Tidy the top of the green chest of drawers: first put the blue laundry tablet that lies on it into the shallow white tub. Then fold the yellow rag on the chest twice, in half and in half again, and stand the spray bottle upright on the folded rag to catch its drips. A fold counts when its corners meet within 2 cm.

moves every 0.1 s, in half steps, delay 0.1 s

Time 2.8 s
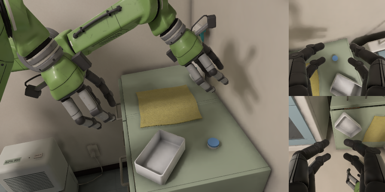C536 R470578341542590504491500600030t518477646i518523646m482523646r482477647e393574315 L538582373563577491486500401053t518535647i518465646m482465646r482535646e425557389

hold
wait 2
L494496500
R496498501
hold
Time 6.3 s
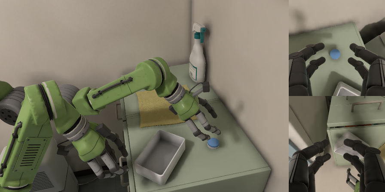C536 R469623342542590504491500600030t518477646i518523646m482523646r482477647e393620315 L537627373564576491486500401054t518535647i518465646m482465646r482535646e424603389

L503508500
L508518500
L516532502
L523544503
L523552503
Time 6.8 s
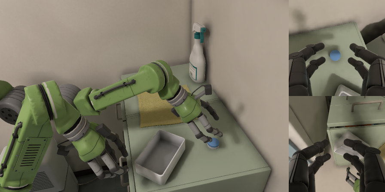C536 R469623341542590504491500600030t518477646i518523646m482523646r482477647e393620315 L539631373564577491486500401054t518535647i518465646m482465646r482535646e425603389

L520554503
L511546500
L503536500
L499524499
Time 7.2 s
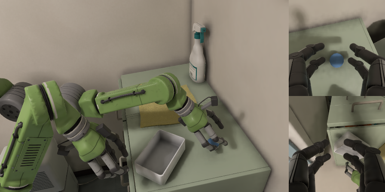C536 R469623342542591504491500600030t518477646i518523646m482523646r482477647e393620315 L544642374563577491486500401054t518535647i518465646m482465646r482535646e428603389

L497516500
hold
hold
Lt500497500i500503500m500502500r500497500
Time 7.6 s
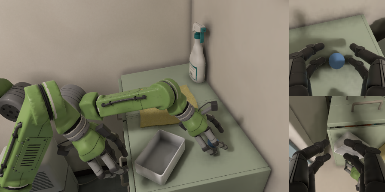C536 R469623341542591504491500600030t518477646i518523646m482523646r482477647e393620315 L544645374564576491486500401054t518535647i518465646m482465646r482535646e428604389

Lt500491500i500508500m500508500r500492500
Lt500488500i500512500m500512500r500488500
Lt500488500i500512500m500511500r500488500
Li500511500m500511500r500488500
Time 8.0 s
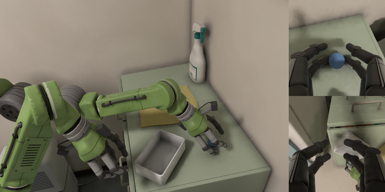C536 R469623341542591504491500600030t518477646i518523646m482523646r482477647e393620315 L544645374564576491486500401034t518524647i518474646m482473646r482527647e428604389

Lt500495500i500505500m500499500r500501500
Lt500499500m500501500r500498499
Lt500497499i500503499m500507498r500493498
Lt500493497i500509496m500513496r500486496
